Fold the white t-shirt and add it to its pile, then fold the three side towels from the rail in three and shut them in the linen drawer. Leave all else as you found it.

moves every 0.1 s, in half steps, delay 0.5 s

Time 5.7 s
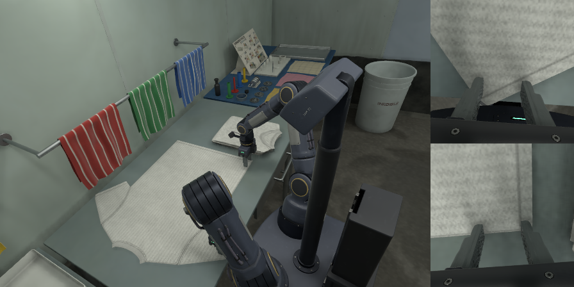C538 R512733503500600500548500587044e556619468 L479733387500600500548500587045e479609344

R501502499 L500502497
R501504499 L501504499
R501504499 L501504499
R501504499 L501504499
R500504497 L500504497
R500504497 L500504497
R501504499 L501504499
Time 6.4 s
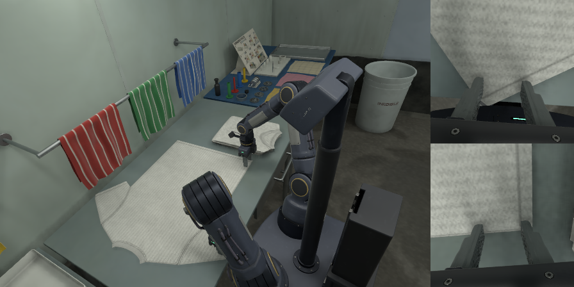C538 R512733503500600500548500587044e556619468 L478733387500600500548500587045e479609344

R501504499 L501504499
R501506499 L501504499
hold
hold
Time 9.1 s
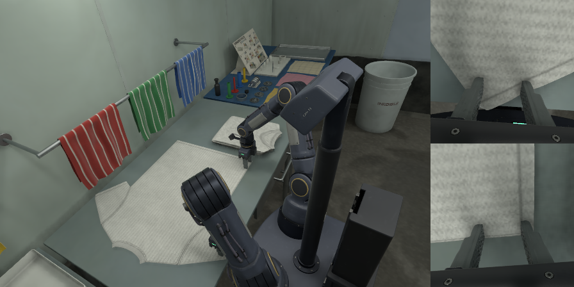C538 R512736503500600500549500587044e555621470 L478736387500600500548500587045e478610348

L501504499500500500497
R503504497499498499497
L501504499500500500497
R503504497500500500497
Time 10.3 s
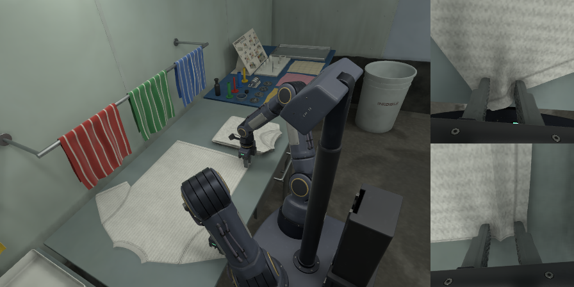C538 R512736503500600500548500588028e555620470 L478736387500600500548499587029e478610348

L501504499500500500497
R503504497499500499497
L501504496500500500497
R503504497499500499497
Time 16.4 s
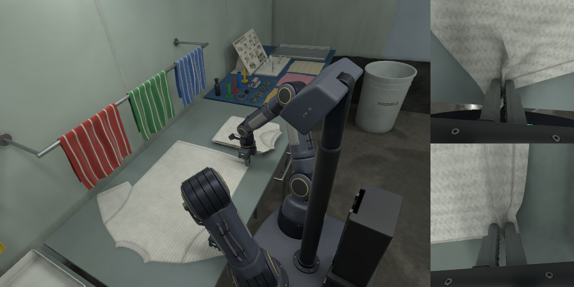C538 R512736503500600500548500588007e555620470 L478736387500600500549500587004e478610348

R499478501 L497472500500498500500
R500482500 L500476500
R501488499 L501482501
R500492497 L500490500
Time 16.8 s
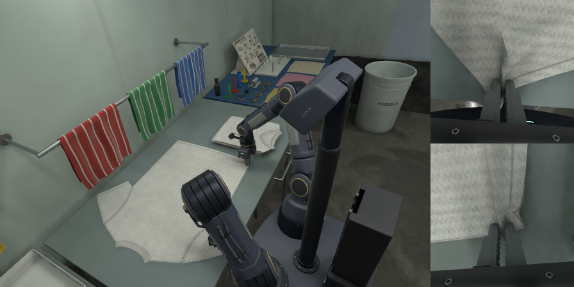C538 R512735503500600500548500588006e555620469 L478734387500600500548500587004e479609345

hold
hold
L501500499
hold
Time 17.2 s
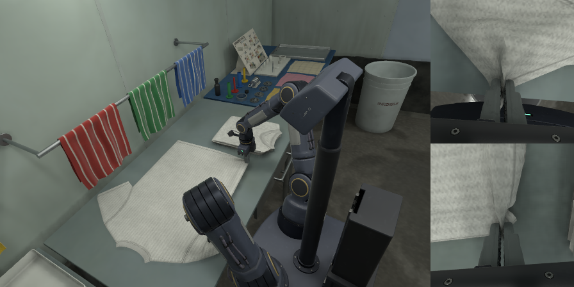C538 R512731504500600500548500588004e557619468 L478728388500600500548500588004e481609338

hold
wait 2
L501498496
hold
hold
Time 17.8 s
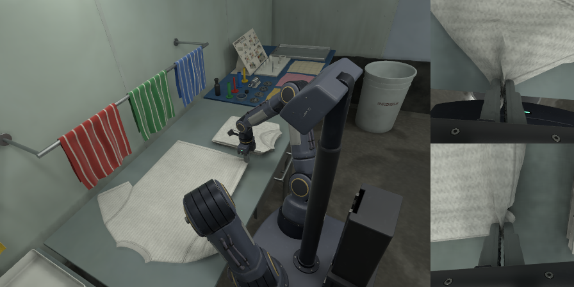C538 R511730503500600500548500588004e557619467 L478727388500600500548500588004e481609337

hold
L501500499
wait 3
R500496500 L499492501
R499492501 L494482503
R497486503 L490470507
R494480503501498501500 L484458510
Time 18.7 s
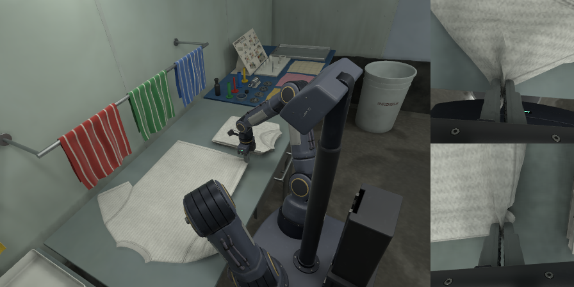C538 R511730503500600500548500588004e557619467 L478727388500600500548500588004e481609337

R490476507 L477450514499502501500
R487472510 L470444518
R483472511 L463444522
R480474511 L459448524
R477476511 L453452524
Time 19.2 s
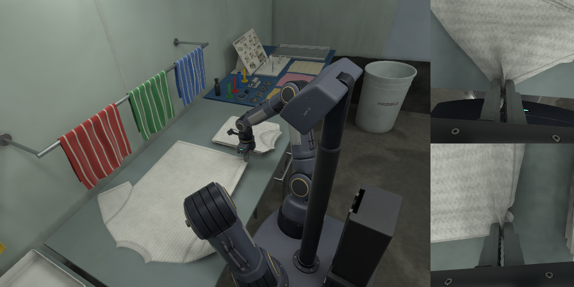C538 R511729504500600500548500588004e557619467 L477724389500600500548500588004e482609334

R476476512 L450456524
R474476514 L447460526
R473480515 L447464529
R472482514500500497500 L443468531500500500500
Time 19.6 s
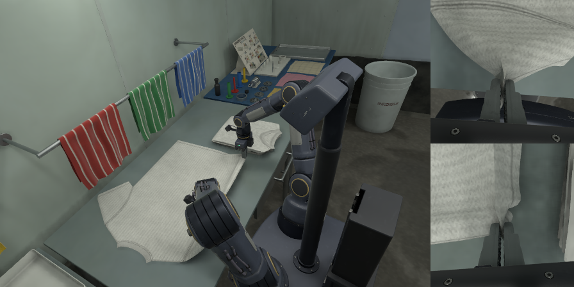C538 R508723506500600500548500588004e557618466 L471713393500600500548500587004e483609330

R470484512 L443472531
R470488512499500496500 L442478532499500499500
R472490514497500494500 L442482532497500497500
R470494515496500493500 L442486532499500496500
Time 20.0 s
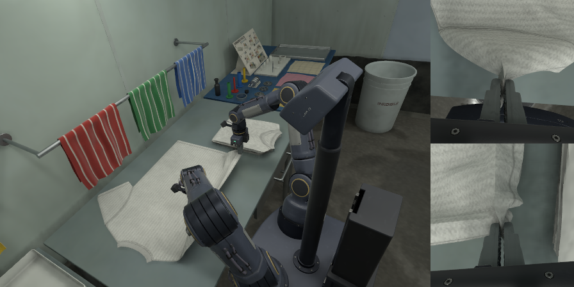C538 R503719509500600500548500588004e555619467 L461704398500600500548500587004e481609332

R472494514497500494500 L440492531499500496500
R472498514497500494500 L442500529
R472500514496500493500 L445508529497500497500
R473504512496500493500 L445514532499500496500
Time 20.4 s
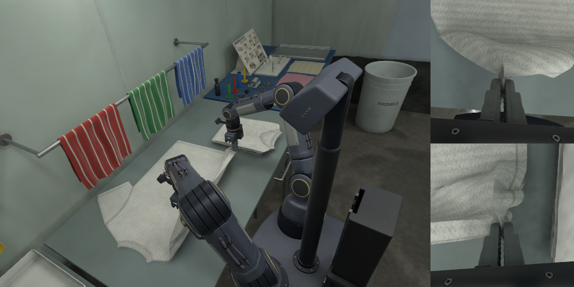C538 R497716512502600499548500588004e551621469 L449698405501600499549500587004e478610339

R472504514496500493500 L443520533499500496500
R470506512496500493500 L443524531497500497500
R470508512496500493500 L445524529497500497500
R472512514497500491500 L443526531499500496500
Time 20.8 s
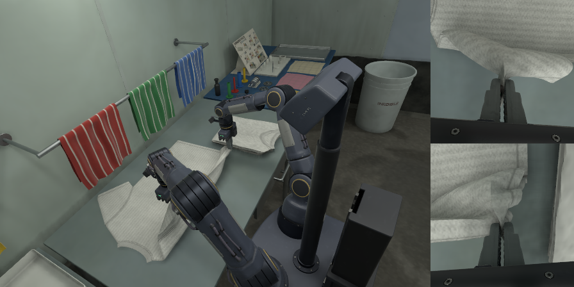C538 R491715515507600497548500588004e543625472 L436696412504600497549500587004e472612349

R473514515497500491500 L445526532499500496500
R473516515496500493500 L445530529499500496500
R474518514496500493500 L449534525497500497500
R476522512494500491500 L450540524499500496500
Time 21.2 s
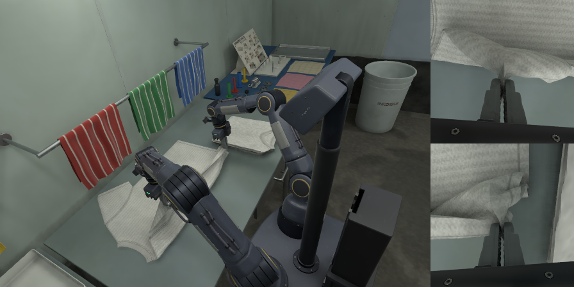C538 R485716518511599494548500588004e535631476 L426700418507600496549500587004e464618360

R479524513496498490500 L453544524497500494500
R480526511496500490500 L457550522497500494500
R483528511496500490500 L463552522496500496500
R487528510496500493500 L472548517497500497500
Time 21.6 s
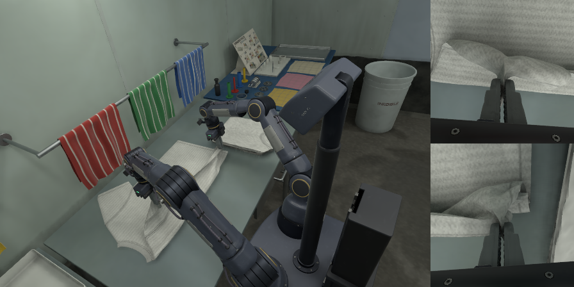C538 R478719522518598491548500588004e526639479 L412706425511599494548500588004e455627371

R491524506497500494500 L479542513497500497500
R496518501497500494500 L486532506
R497510500 L491522503
R499504499
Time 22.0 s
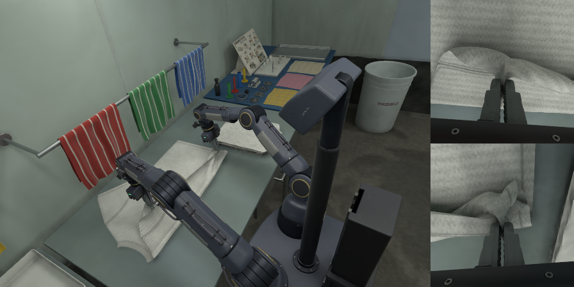C538 R474723524524596488547500588004e517651482 L403714430515599492548500587004e447641380

L499502499501500499500
hold
hold
hold
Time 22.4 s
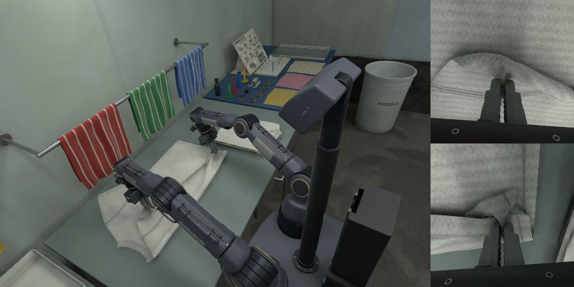C538 R471730526529594484548500588004e512662483 L397725433518598489548501587004e442652386

hold
hold
hold
hold
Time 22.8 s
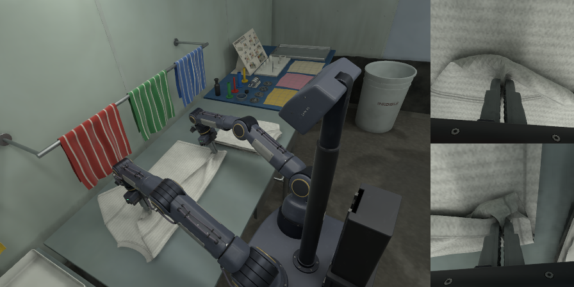C538 R470730526530594484548500588004e511663483 L396726434518598490548500587004e442654386

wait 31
R504496496 L507494496
R507494496 L511488492
R510490493 L519480487
R513488490 L523474483
R516484487500500500500 L531464481
R519482487 L534460481
R519480487 L537458481
R520482489 L537458478
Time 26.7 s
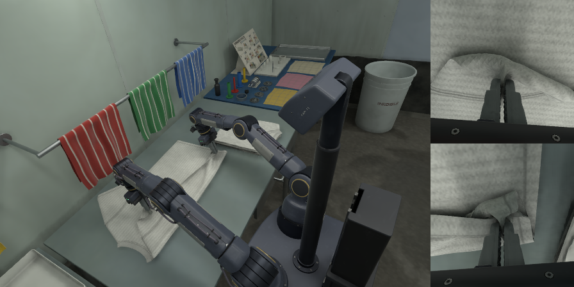C538 R471730526530594484548500588004e511662483 L397726433518598490548500587004e442652385

R520482486499500499500 L537458478
R521482485 L537458478
R521482485499500499500 L537460478499500499500
R523482486499500496500 L538460476497500497500
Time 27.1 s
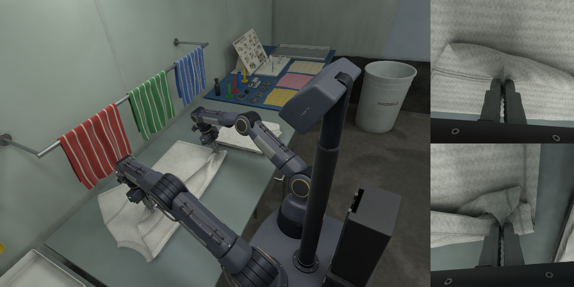C538 R474727524530594484548500588004e514656483 L403719430518598490548500587004e446643381

R524482488497502494500 L540464475497500494500
R526482486496500493500 L541464474496500493500
R527484485496500493500 L544464474494500491500
R528484483496500493500 L545462475494500491500
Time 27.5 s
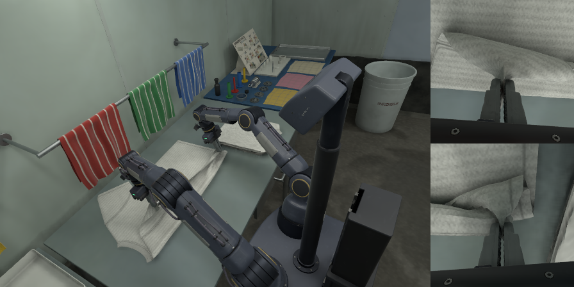C538 R477724522530594483548500588004e518650482 L410710426518598490548500588004e451633375

R527482485496500493500 L544462474494500491500
R526482483496500493500 L544464474496500493500
R526484483496500490500 L546468472496500490500
R528486483496500490500 L548474472494500489500
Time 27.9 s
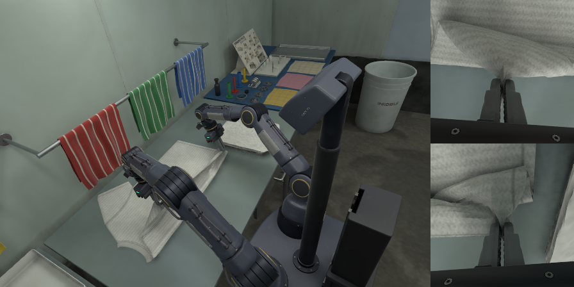C538 R481721520533593482548500587004e520646481 L417704422520597489548500588004e455627370

R527492485494500491500 L544484476493500487500
R521496487496500493500 L536494482493500487500
R514502492496500493500 L520508489494500489500
R504504496497500494500 L503520497494500491500
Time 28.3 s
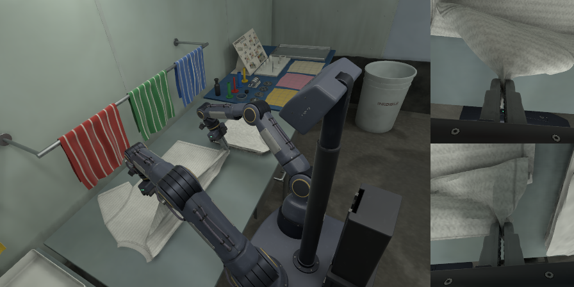C538 R487717516538590479548500588004e523643480 L427696416526595485548501588004e459622365

R497508500497500494500 L486532508496500493500
R491512503 L473538515
R489516506 L467540518497500497500
R489514506499500499500 L467540518497500497500
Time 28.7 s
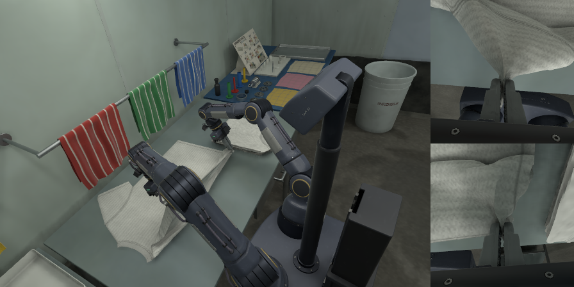C538 R493716514543587476548500588004e524641479 L436692412534592481548500588004e462620361

R489514506 L466540517
R490516504500500497500 L464540515
R490516504 L466540514
R491516506 L467540515
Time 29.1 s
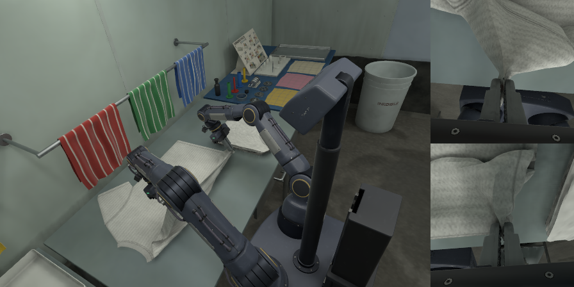C538 R492718514547585474548500588004e522644480 L434698413539590478548500588004e458624366

R491514506 L467542515501500501500
R493516504 L466544517
R491516506 L466546517501500501500
R491516506 L469544517
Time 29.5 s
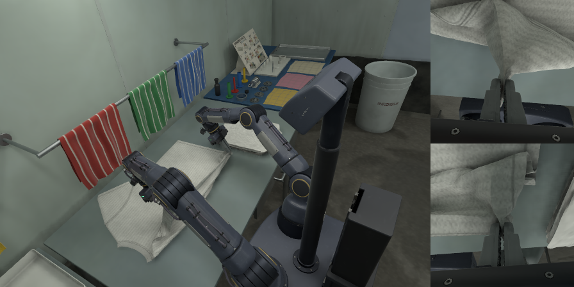C538 R490720515547584473548500587004e518649481 L427705417540589477548501588004e452632373

R491514503 L469544517503500503500
R491516503 L470542518
R491514503 L474536517
R494512503 L479530513500500503500
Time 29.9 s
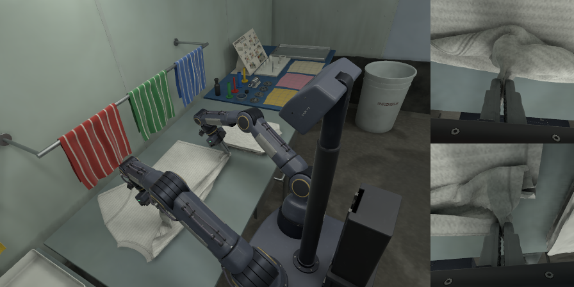C538 R487724517548584474549500587004e516653482 L419716421540589477548501588004e447640379

R496508501 L483520508
R499504499 L490512504
R499502499 L494506500
hold
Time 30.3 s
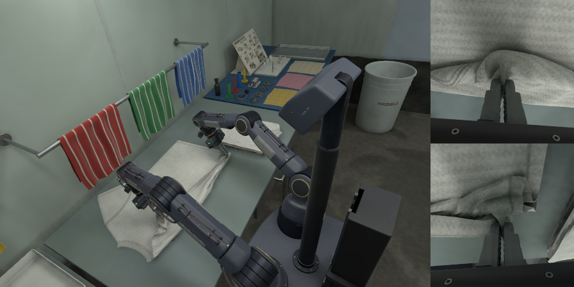C538 R486728518548584474549500587004e514657483 L413724424539589478548500588004e442650384

hold
hold
hold
hold
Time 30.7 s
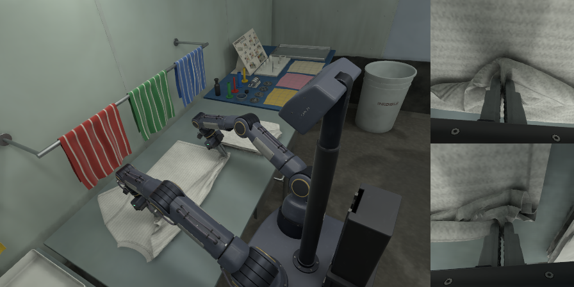C538 R484730519548584474549500587004e512660483 L408730427538590478548501588004e440657387

hold
R503496497 L506492497501500501500
R503492497500500503500 L510484493
R504486496503498506500 L516472490503500503500
R507482496504498507500 L520462486503500506500
R509478494504500507500 L526450483504500507500
R509476494503500509500 L530444479504500507500
